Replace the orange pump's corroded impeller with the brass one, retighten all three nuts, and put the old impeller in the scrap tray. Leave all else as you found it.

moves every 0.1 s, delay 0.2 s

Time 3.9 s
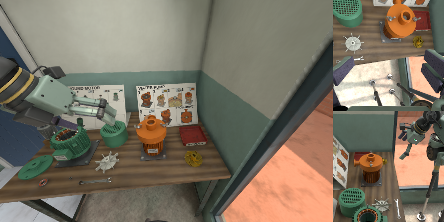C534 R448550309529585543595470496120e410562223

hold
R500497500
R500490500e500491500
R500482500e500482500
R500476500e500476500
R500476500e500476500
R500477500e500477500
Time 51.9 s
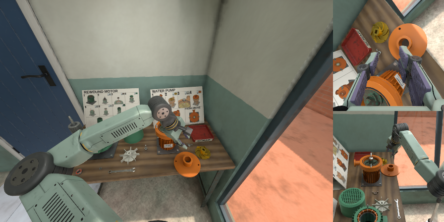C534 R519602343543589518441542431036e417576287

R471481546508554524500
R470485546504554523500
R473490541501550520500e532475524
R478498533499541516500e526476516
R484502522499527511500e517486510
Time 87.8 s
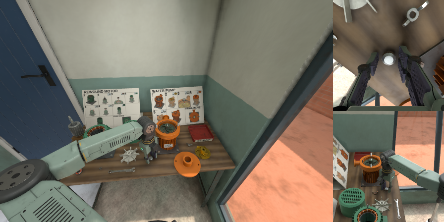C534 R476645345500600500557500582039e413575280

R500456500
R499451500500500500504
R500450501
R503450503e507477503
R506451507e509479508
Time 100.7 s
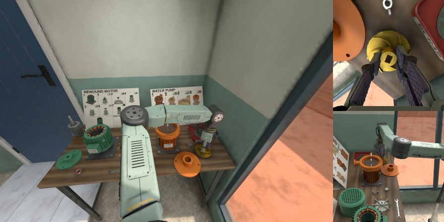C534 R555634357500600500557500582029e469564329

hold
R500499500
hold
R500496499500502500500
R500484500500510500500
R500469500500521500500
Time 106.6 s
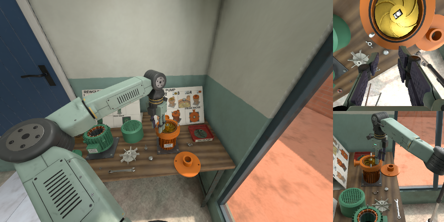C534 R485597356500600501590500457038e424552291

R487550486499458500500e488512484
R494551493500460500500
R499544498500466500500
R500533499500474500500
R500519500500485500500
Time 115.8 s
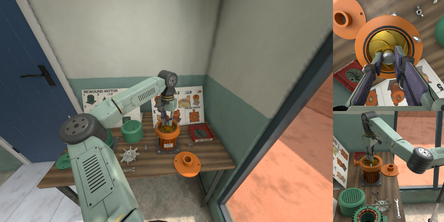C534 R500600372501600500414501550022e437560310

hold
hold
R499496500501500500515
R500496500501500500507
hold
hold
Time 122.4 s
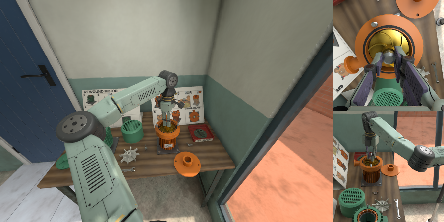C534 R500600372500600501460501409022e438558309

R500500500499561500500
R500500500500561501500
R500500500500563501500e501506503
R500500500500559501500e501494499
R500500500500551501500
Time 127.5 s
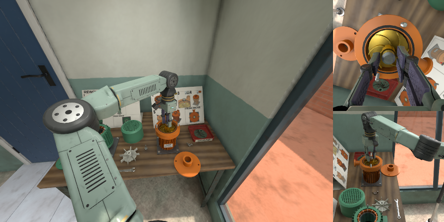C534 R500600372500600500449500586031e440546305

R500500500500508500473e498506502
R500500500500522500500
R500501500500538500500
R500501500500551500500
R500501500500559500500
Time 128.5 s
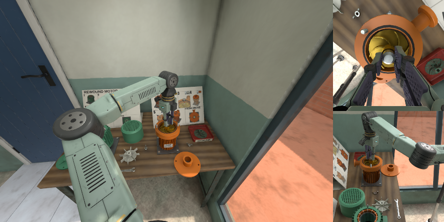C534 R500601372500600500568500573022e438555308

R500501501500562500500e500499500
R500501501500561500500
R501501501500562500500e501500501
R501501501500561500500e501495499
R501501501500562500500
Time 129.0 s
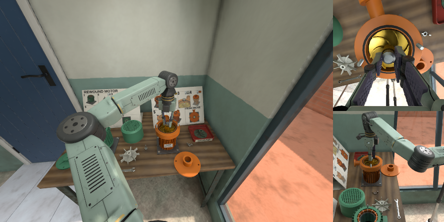C534 R500600372500600500596500470022e437559309

R501501501500562500500e500503501
R501501501500561500500e501498500
R501501501500562500500
R502501500500563500500e500499500
R502501500500562500500e500496499
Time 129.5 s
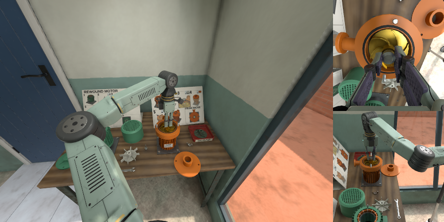C534 R500600372500600500515500401022e438558309

R502501500500561500500
R501501500500562500500e500503501
R501501500500562500500e500497499
R501501500499562500500
R501501500499561500500e501504502
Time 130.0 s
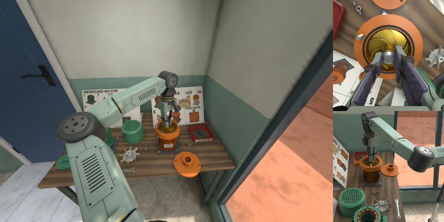C534 R500601372500600500417500444022e438559309

R501501499499562500500e500498499
R501501499500555500500
R500501499500546500500
R500501500500530500500
R500501500500515500500
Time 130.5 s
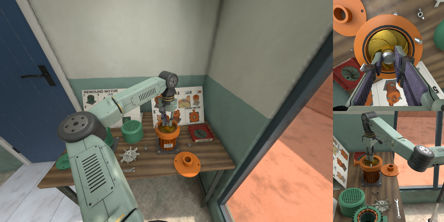C534 R500601372500600500407500537022e438558310

hold
hold
R500501500500499500514
R500501500499499500507
hold
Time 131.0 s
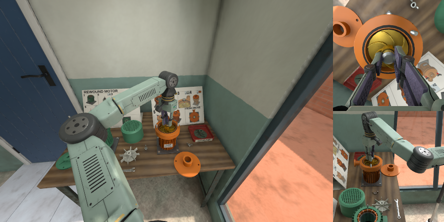C534 R500601372500600500421500562022e438560310

R500500500500500500500
R500499500501498500503
R500499500500486500500
R500499500500471500500
R500500500500455500500e500488495
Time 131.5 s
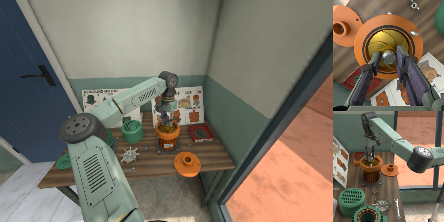C534 R500601372500600500419500559032e438560310

R500500500500444500500
R499500500500440500500
R500499500500439500500
R500500500501438500500
R500500500501438500500
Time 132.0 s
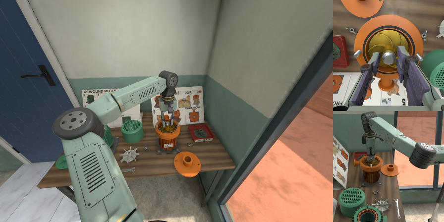C534 R500601372500600500404500472032e438554308

R499500500500439500500e501489496
R500500500500440499500e500497499
R500500500500439500500
R500500500500439500500e499502500
R500499500500438500500
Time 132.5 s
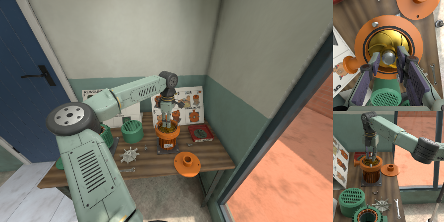C534 R500601372500600500483500402032e439548306

R500500500500439500500e499505501
R500500500500438500500
R500501500500439500500e499502500
R500499500500439500500e499502501
R500500500500438500500e500500500
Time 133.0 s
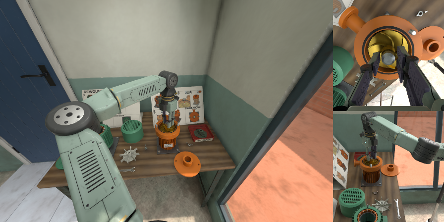C534 R500600372500600500581500441032e439548306

R500500500500439501500e500501500
R500500500500438501500
R500500500500439500500e499502501
R500500500500439500500e499501500
R500501500500439500500e499504501
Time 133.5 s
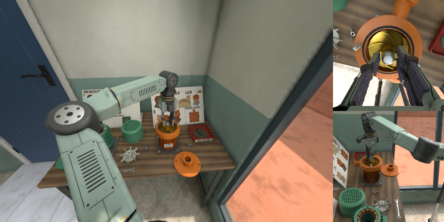C534 R500600372499600500588500548032e439548306

R500500500500438500500e500500500
R500500500500439500500
R500499500500439500500
R500499500500449500500
R500500500500462500500e503491497
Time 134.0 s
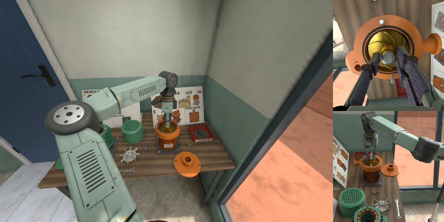C534 R500601372500600500506500600032e439547306

R500501500500478500500
R500500500
hold
hold
R500500500500500500495
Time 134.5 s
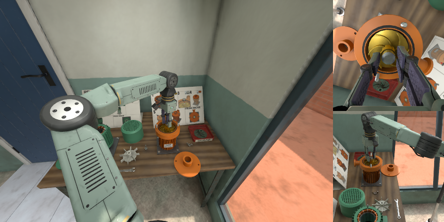C534 R500601372500600500449500586032e441543304

hold
hold
hold
R500500500500503500473
R500500500500515500500
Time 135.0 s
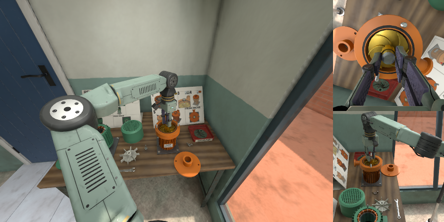C534 R500601372500600500449500586027e440543304

R500500500500529500500
R500500500500545500500
R500500501500556500500
R500500501500560500500
R500500501500561500500
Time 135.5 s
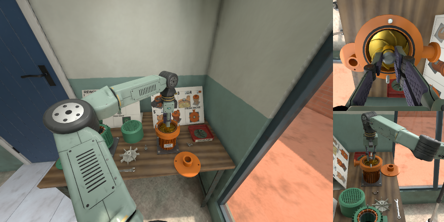C534 R500601372500600500497500600023e440546305

R500500501500562499500e497518506
R500500501500561499500
R500500501501562499500
R501500501501562499500
R501500501500561499500
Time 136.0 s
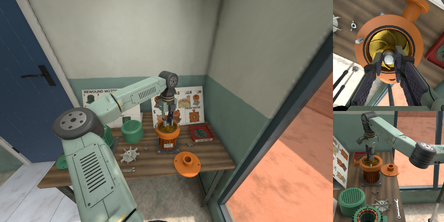C534 R500601372499600499588501547022e438554308

R501500501500561499500e499502500
R501500501500562499500
R501500501500562499500
R501500500500562499500e500500500
R501500500499561499500e500496498
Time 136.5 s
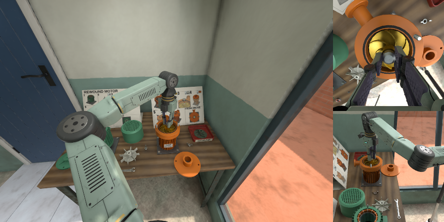C534 R500601372499600500580501440022e438558309

R501500500499562499500
R501500500499561499500e500499500
R501500500499562500500
R501500500499561500500e501503502
R501500500499561500500e501496499
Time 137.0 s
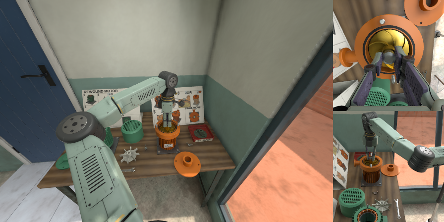C534 R500601372500600501482501402022e437558309

R500500500499562500500
R500500499499561500500
R500500500499562501500e501498500
R500500500500562501500e501494499
R500500500500560501500
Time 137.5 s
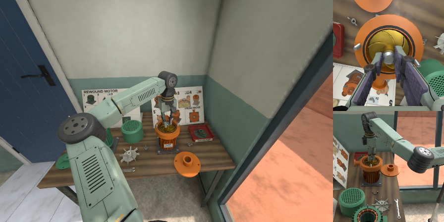C534 R500601372501600500404501473022e437560309

R500500500500552501500
R500500500500540501500
R500500500500522500500
hold
hold
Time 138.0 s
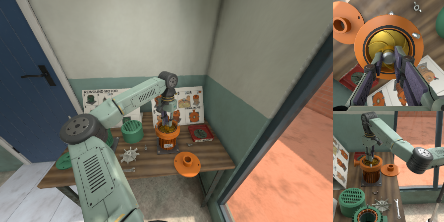C534 R500601372500600500419501559022e438561310

hold
R500500500500500500514
R500500500500500500507
hold
hold
R500500500500493500500
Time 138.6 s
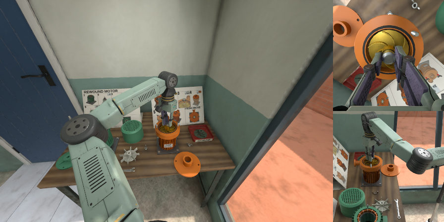C534 R500601372500600499421501561026e438561310

R500500500500481501500
R500500500500467501500
R500500500500455500500
R500500500501447500506
R500500500501445500500
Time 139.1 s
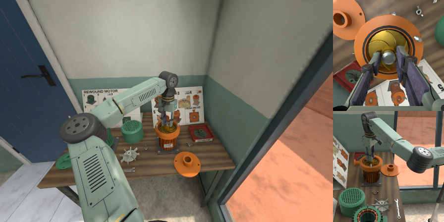C534 R500601372500600499408500538030e438560310

R500500500500444500500
R500500500500445500496e502485495
R500500500500446500500
R500499500500445500500
R500500500500444499500
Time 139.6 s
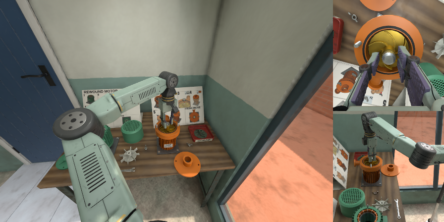C534 R500601372500600500417500444035e438553308

R499500500500445500500e500496498
R499500500501446500500e500498499
R500500500501446500500e500500500
R500500500500450500500e499504501
R501500500500458500500
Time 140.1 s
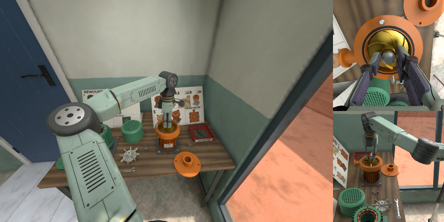C534 R500601372500600500493500400032e439549306

R500500501500472500500
R500499500500488500500
hold
hold
hold
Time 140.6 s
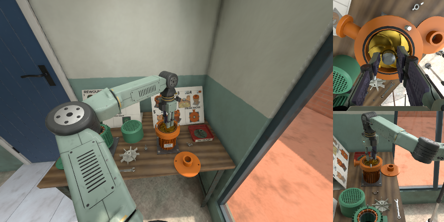C534 R500601372500600500561500421032e439548306

R500500500500500500495
hold
hold
hold
R500500500500507500473
R500500500500519500500
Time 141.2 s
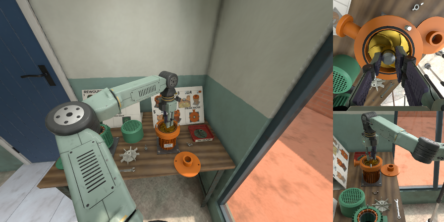C534 R500601372500600500561500421027e439548306

R500500500500532500500
R500500500500544500500
R500500500500551500500
R500500500500552500500
R500500500500553500500
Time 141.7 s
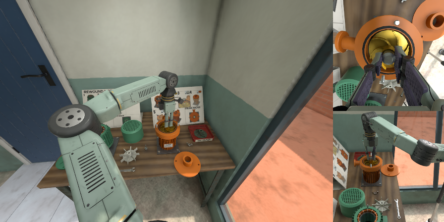C534 R500601372500600500522500402023e438551307

R500500500500554500500
R500500500500553500500
R500500500500552500500e500505502
R500500501500552500500e501497500
R500500501500553500500
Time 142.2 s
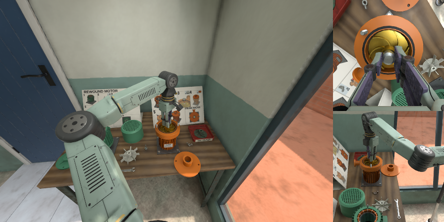C534 R500601372500600500432500427022e438558309

R500500501500553500500
R500500501500553500500
R500500501500550500500
R501500501500541500500
R501500501500528500500
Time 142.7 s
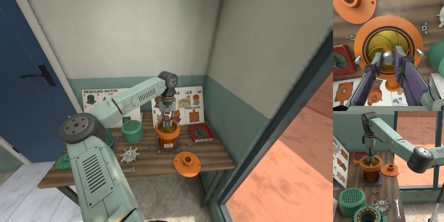C534 R500601372500600500401500513022e438560310

R500500500500514500500
hold
hold
R500500500501501500516
hold
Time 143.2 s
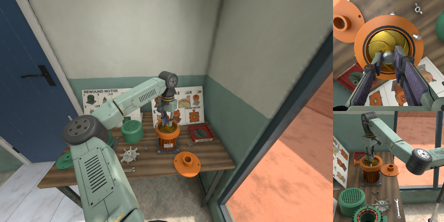C534 R500601372500600499414500551022e438563311

hold
hold
hold
hold
R500498500
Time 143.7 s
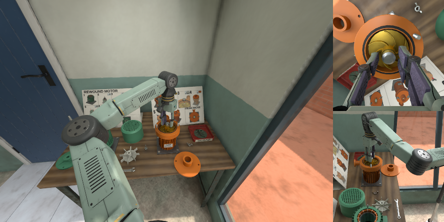C534 R500601372500600500415500552039e438563311

R500488500500498500500
R501476498500494498530
R506472488502481493500
R512475476503466488500
R518485463501455483500
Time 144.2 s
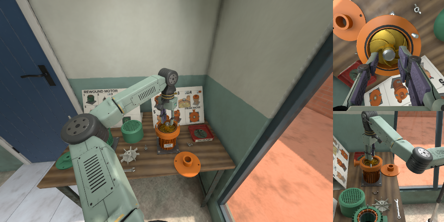C534 R500596372501600500413501549039e438560310

R523494454498449479500e467502464
R526502450495447477500
R525508451492449475500
R523519455488450473500
R519531461485451472500
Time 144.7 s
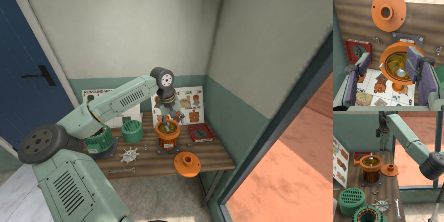C534 R510590353526596512408529473069e424559295

R514543472481453470500
R509549485479457469500
R505554493476457467500
R502552497475461469500e489551459
R501544499477469473500e494546464
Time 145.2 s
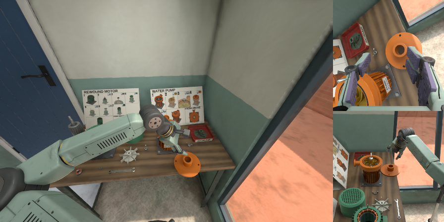C534 R519607336556579524483539410069e410575273

R501533499482478479500
R501519499489488488500
R500508499496496496500
hold
R500500500
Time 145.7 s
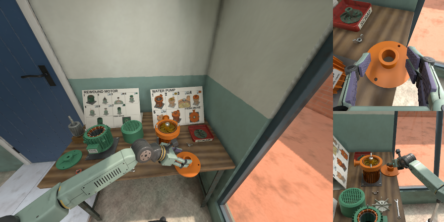C534 R520627335572562531540500408069e408596257

R501502501
R506511503
R512520505
R514523506
R513522506
